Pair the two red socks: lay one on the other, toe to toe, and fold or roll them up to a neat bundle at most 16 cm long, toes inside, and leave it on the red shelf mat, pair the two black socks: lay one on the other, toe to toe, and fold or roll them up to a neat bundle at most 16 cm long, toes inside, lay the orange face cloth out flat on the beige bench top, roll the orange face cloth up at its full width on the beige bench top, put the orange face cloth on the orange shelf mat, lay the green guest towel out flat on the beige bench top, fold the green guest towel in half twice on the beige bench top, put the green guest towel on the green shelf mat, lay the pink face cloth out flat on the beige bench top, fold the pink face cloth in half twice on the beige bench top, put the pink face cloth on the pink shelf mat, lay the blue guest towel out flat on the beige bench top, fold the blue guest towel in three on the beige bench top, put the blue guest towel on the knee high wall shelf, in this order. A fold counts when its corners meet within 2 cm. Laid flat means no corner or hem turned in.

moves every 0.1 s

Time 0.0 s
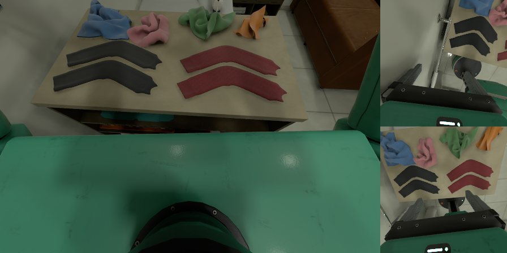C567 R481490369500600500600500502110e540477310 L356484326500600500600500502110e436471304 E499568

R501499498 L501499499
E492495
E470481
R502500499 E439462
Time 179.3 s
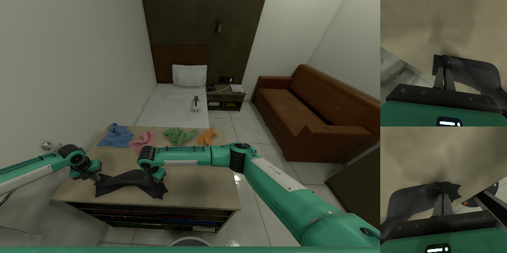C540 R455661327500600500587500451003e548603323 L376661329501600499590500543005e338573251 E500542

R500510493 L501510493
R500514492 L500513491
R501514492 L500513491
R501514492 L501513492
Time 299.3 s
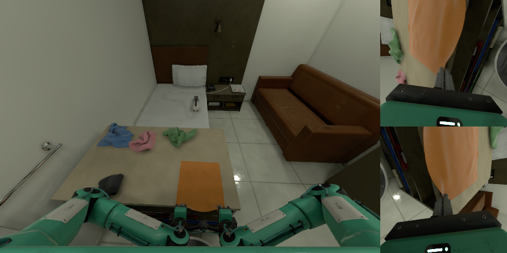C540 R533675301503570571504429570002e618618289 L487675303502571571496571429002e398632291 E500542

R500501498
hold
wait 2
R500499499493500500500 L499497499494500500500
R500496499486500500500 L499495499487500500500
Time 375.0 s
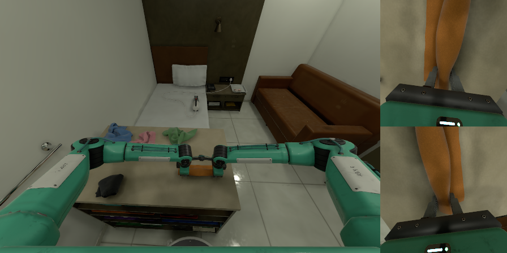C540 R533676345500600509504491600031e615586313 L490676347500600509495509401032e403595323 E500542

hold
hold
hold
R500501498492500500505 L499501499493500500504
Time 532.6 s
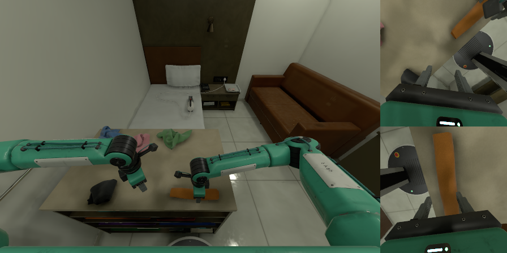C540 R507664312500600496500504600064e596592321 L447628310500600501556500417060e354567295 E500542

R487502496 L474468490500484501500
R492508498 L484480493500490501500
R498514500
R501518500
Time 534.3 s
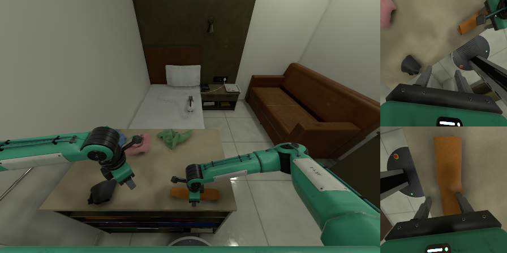C540 R502676312500600495500505600064e592599320 L439618308500600500570500429060e349562287 E500542

hold
R501501494
R501501488
R501501485
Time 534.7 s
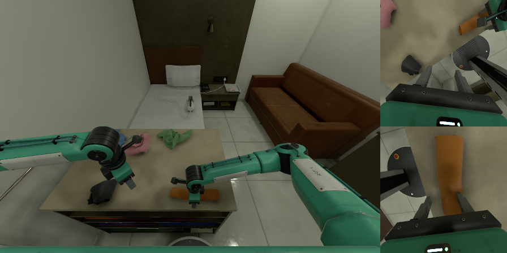C540 R502676311500600495500505600064e592600320 L439618308500600500570500429060e349562287 E500542

R502501484
R502502483
R501502484
R501502484
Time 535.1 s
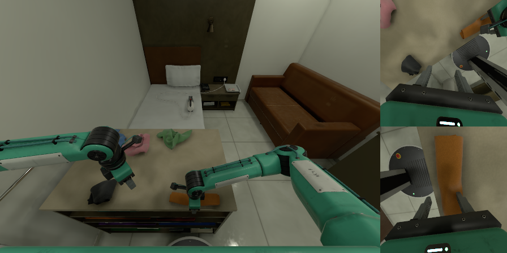C540 R502676304500600495500505600064e592602319 L439618308500600500570500429060e349562287 E500542

R501502484
R501501484
R501501485e498502500
R502502489
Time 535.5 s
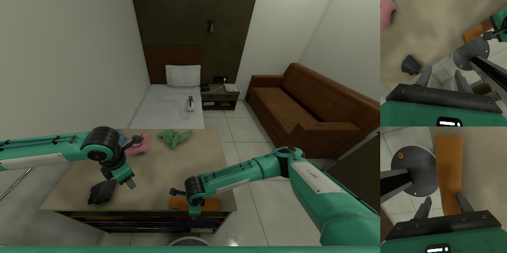C540 R501676298500600495500505600064e591603318 L439618308500600500570500429060e349562287 E500542

hold
hold
hold
R502503496504500500500
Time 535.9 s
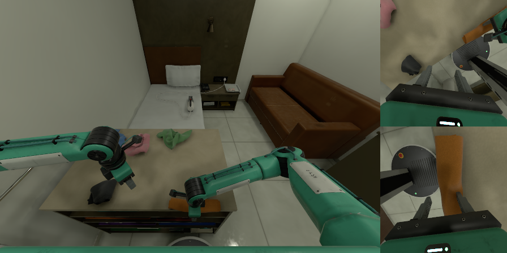C540 R502676298500600496500504600064e591603318 L439618308500600500570500429060e349562287 E500542

R501504495510500500500
R501505493512500500500
R501505494512500500503
R502505497513500499500
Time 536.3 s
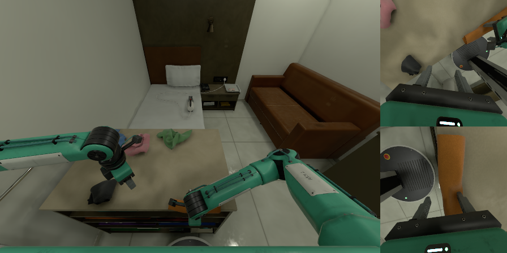C540 R502677296500599515500485599068e588606318 L439617308500600500570500429060e349562287 E500542

R502505500515500499493
R502505501516500500500
R501505500516500500500
R501504501517500499500e485508499
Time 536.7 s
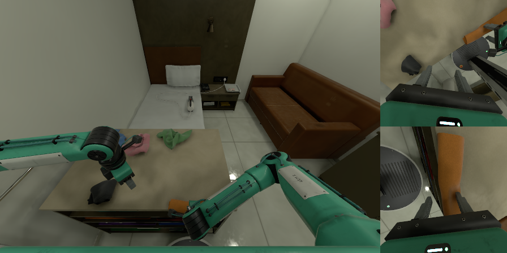C540 R502679297500592539500461592061e583610317 L439618308500600500570500429060e349562287 E500542

R501504501517500499497e484507499
R501504502516500500500e485509498
R501504502516500500500e485510497
R502504502517500500500e484510496
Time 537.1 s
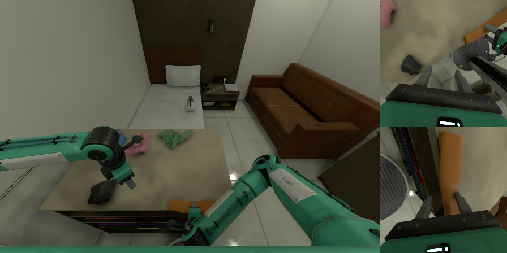C540 R502680298500582558500442582059e576614316 L439618308500600500570500429060e349562287 E500542

R501504502516500500489
R501501502509500500500
R502501501502500500490
R502499503
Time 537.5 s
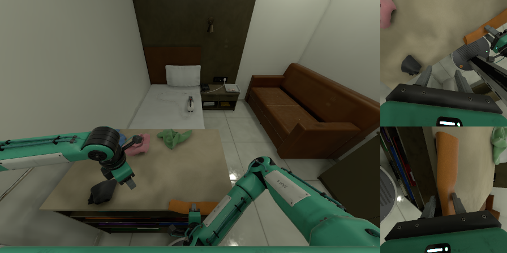C540 R502680300500571570501430571041e572616315 L439618308500600500570500429060e349562287 E500542

R502500502498500499490
R502499503
R502500502497500499496
R502500501492500500500
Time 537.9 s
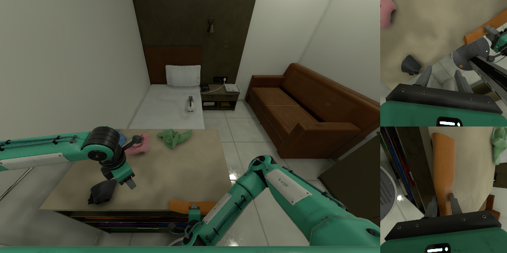C540 R502679301500573568500432573030e573615316 L439618308500600500570500429060e349562287 E500542

R502500500486500500495
R502499500483500500500
R502499500483500500500
R502499500484500500500e515487505
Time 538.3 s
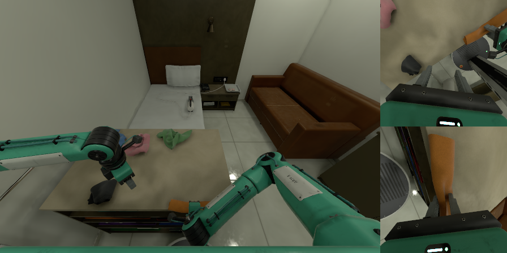C540 R502678301500586551500449586025e580611317 L439618308500600500570500429060e349562287 E500542

R502499500484500500497e513487505
R501499500485500500496
R501500499485500500500
R502500499485500500500
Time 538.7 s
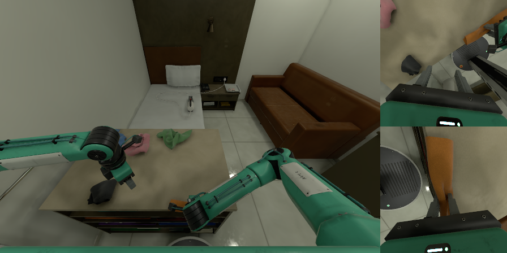C540 R502677301500595531500469595022e585606319 L439617308500600500570500429060e349562287 E500542

R502500499484500499500
R502500499483500499500
R502499500482501500497
R502499500482501500500
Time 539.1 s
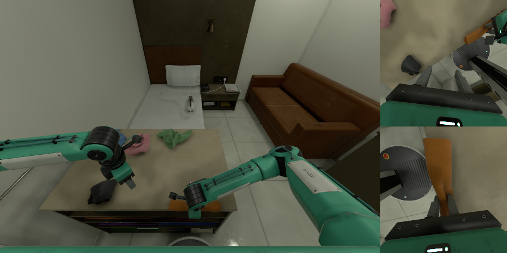C540 R502676301500600507500493600020e589603319 L439617308500600500570500429060e349562287 E500542

R501499500483500500490
R501500501489500500490
R502501502495500500500
R502501503498500500500
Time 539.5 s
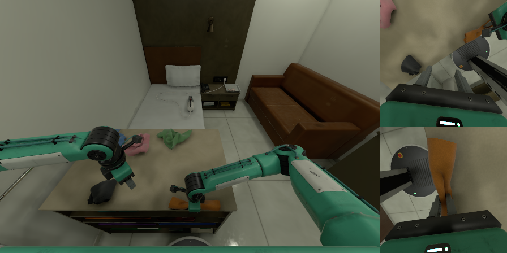C540 R502675302500600494500506600014e591601319 L439617308500600500570500429060e349562287 E500542

R501502504499500500493
R501502504499500500500
R502501504499500500494
R502501503500500500494
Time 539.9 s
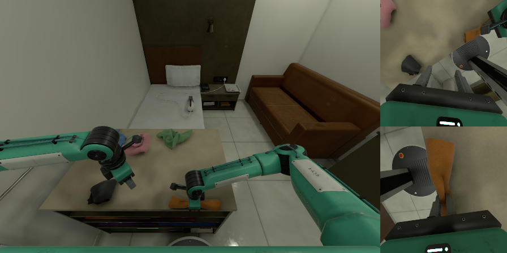C540 R502675303500600492500508600013e592601320 L439617308500600500570500429060e349562287 E500542

R502502501500500500494e499497501
hold
hold
hold
hold
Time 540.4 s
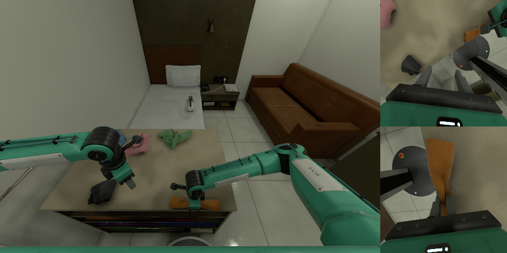C540 R502676304500600492500508600013e592600320 L439618308500600500570500429060e349562287 E500542

R501496502502500500500
R501490504503500500500
R501487505503500500495
R501487505503500500500
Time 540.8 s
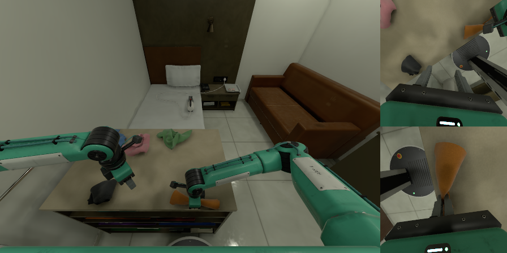C540 R502672305500600496500504600005e592598321 L439618308500600500570500429060e349562286 E500542

R501486505504500500500
R501486505
R501484508502501500500
R501483511501501500490
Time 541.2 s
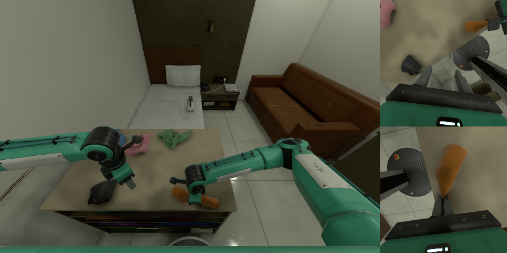C540 R502665309500600500501500600005e592595322 L439618308500600500570500429060e349562287 E500542

R501482512
R501482513
R501482513
R501483512
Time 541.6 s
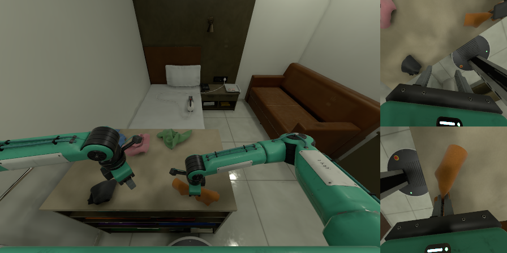C540 R502658315500600500501500600005e593590324 L439618308500600500570500429060e349562286 E500542

R501490507
R501497502
hold
hold
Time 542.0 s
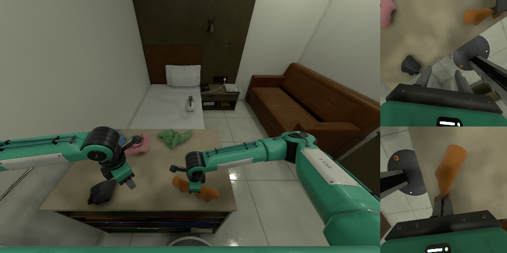C540 R502656316500600499501501600005e594588324 L439618308500600500570500429060e349562286 E500542

hold
hold
hold
hold
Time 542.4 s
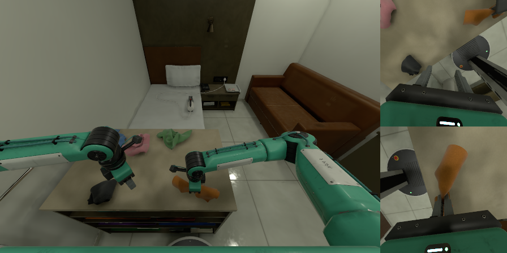C540 R502656316500600500501500600005e594588324 L439618308500600500570500429060e349562286 E500542

hold
hold
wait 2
R505493503500506500500
R509487507500512500500
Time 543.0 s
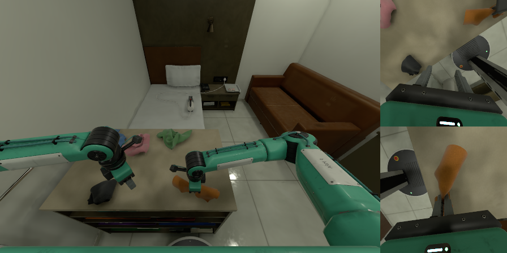C540 R503655316500600499504501600005e594588324 L439618308500600500570500429060e349562286 E500542

R512484509500514500500
R512485509500514500500
R511485510500514500500e511490499
R511486509500515500500 Le500497501
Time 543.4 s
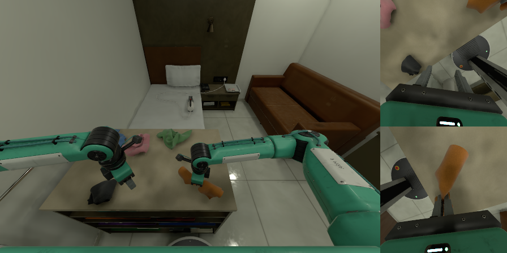C540 R507649321500600499525501597005e600584323 L439617308500600500570500429060e348562286 E500542

R511486508501515500500
R510486506500515500500
R510487504500515499500
R510488503500517499500
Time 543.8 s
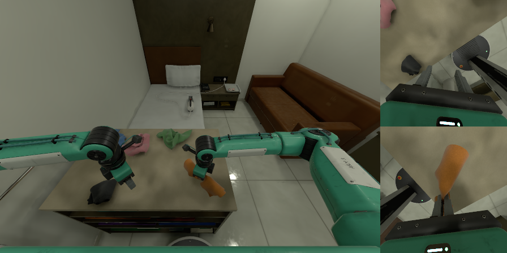C540 R511643324500600500544501590005e604582321 L439617308500600500570500429060e348561287 E500542

R509490501500517500500
R509490500500517500500
R508490498500517500500
R508490498500518500500
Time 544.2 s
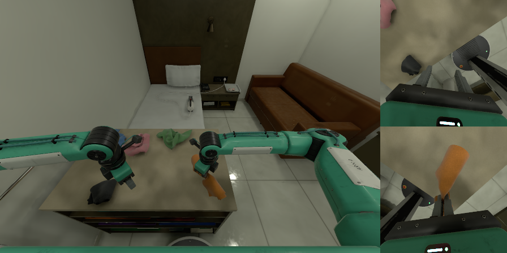C540 R515639324500600500567500574005e607581320 L439617308500600500570500429060e348561286 E500542

R508490499500518500500
R508490499500517500500
R508490499500517500500
R509490499500517500500
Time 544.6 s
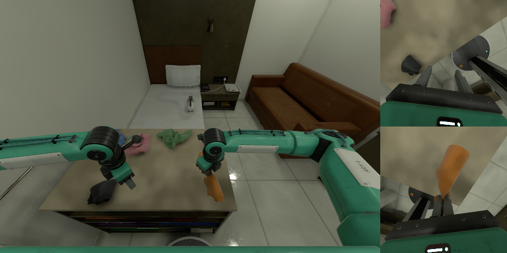C540 R518634324500600500584500554005e611580318 L439617308500600500570500429060e348561286 E500542

R509490499500517500500
R507490499500516500500e506495497
R504494499500510500500e503495499
R502498499500504500500
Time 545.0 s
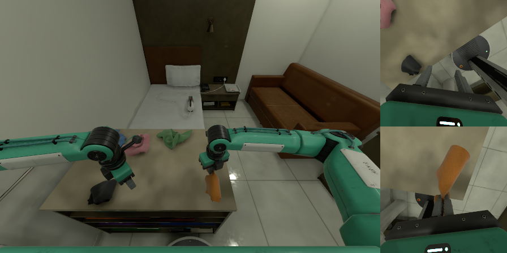C540 R521631325500600499594500535005e613579317 L439618308500600500570500429060e348561287 E500542

hold
hold
hold
hold
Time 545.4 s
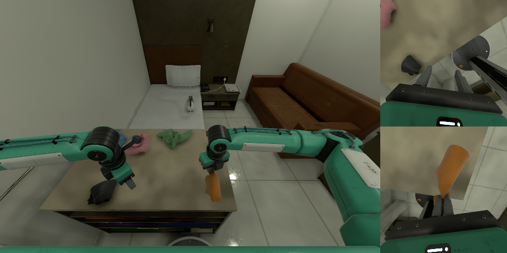C540 R521631324500600499594500534005e613579317 L439618308500600500570500429060e348561286 E500542

hold
hold
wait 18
R501498499 L501498499
R501494499e500495500 L501494499e501496501
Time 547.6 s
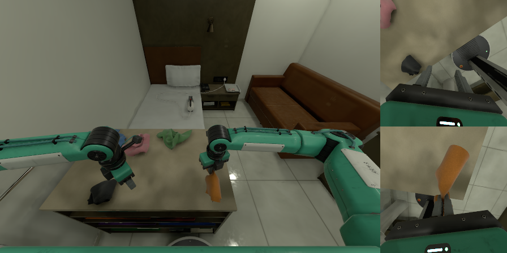C540 R521631324500600499594500534005e614579317 L439618308500600500570500429060e348561287 E500542

R500487499e500488500 L501487499e500489501
R500480499e499481500 L501481498e500482500
R501475499e500477500 L500475498e500477501
R501471499e500475501 L500471499e500476501
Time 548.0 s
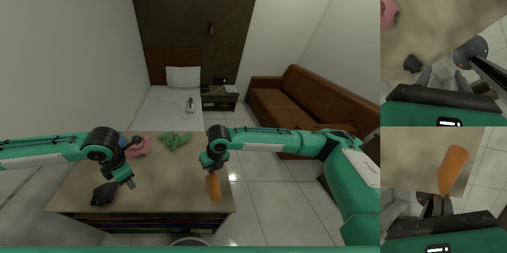C540 R521631324500600499594500534005e614579317 L439617308500600500570500429060e348561286 E500542

R501475499e500478501 L501475499e501479501
R500480499e499482500 L501480499e501482501
R500480499e500481500 L501479499e501480501
R500479499e500479500 L501479499e500479501
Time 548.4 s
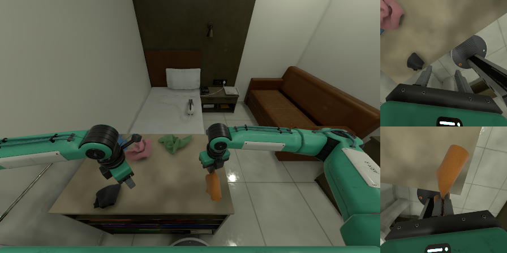C540 R521630324500600499594500534005e613577317 L439616308500600500570500429060e348559287 E500542

R501478499e500478500 L501478498e500479501
R501479499e500480500 L500479498e500480500
R501479499e500481500 L500480499e500481501
R501482499e500482500 L501482499e501482501
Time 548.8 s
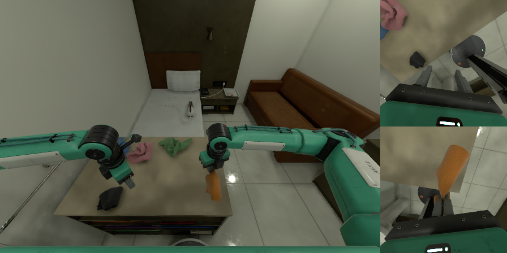C540 R521629325500600499594500534005e613578317 L438616308500600500570500429060e348560286 E500542

R501487499e500484499 L501486499e501484501
R501494499 Le501491501
hold
hold
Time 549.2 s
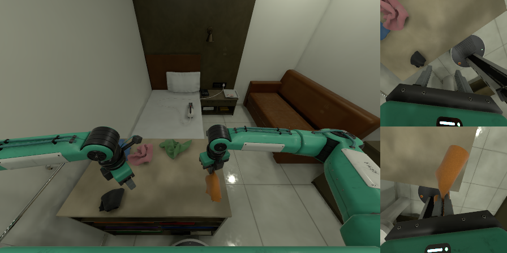C540 R521631325500600499594500534005e614579317 L439617308500600500570500429060e348561287 E500542

R500498499
hold
hold
hold
B500500499
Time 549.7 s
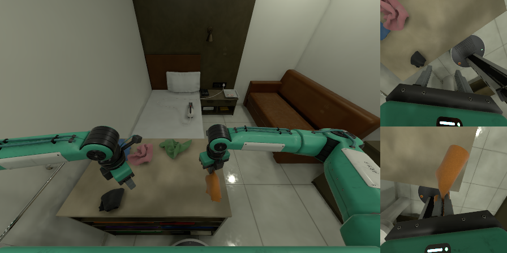C540 R521631324500600499594500534005e613578317 L439617308500600500570500429060e348561286 E500542

B500500494
B499499485
B498499475
B497498466
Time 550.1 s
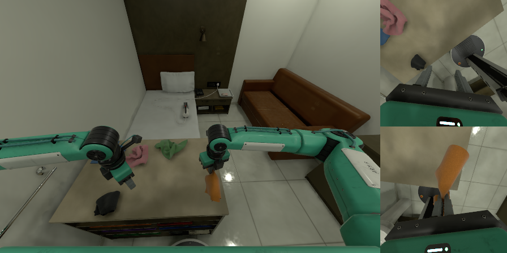C540 R521631324500600499594500534005e612578318 L439617308500600500570500429060e348561284 E500542

B496497457
B496497449
B495497442
B495497435
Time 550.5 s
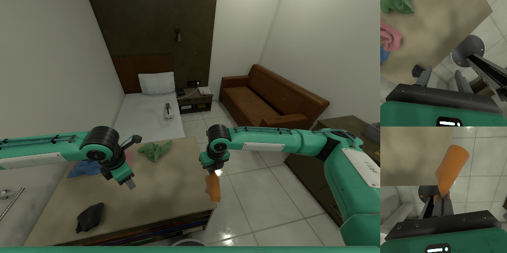C540 R521631324500600499594500534005e611578320 L439617308500600500570500429060e347561283 E500542

B494497429
B494496425
B494496422
B494496420
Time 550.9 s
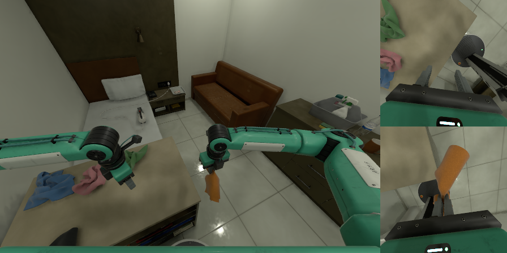C540 R521631324500600499594500534004e610578320 L439617308500600500570500429060e346561282 E500542

B493496418
B493496418
B493496420
B494496423
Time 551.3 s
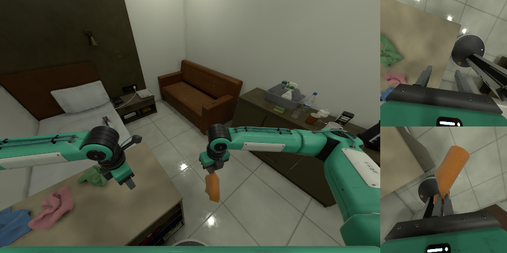C540 R521631324500600499594500534004e610578320 L439617307500600500570500429060e346561282 E500542

B494496427
B494496431
B495497437
B496497444
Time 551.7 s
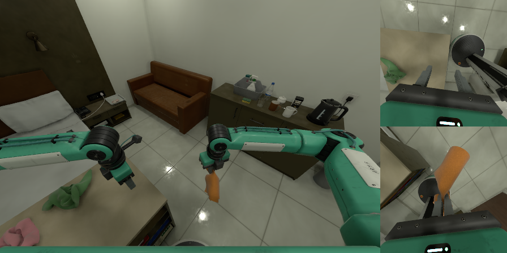C540 R521631324500600499594500534004e613578317 L438617308500600500570500429060e348561286 E500542

B496497452
B497498460
B498499468
B498499478
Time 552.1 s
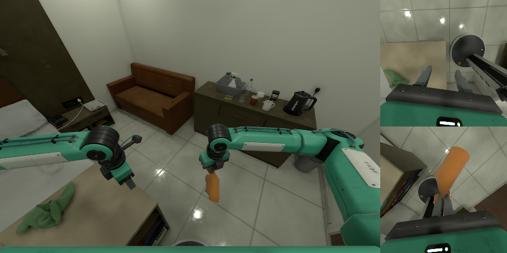C540 R521631324500600499594500534004e612578318 L438617308500600500570500429060e347561285 E500542

B499499488
B500500495
B500500495
B500499490
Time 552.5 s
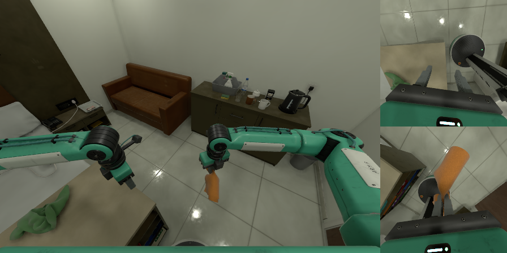C540 R521631324500600499594500534004e613578317 L439617308500600500570500429060e348561286 E500542

B500498483
B501497476
B501497470
B501497465
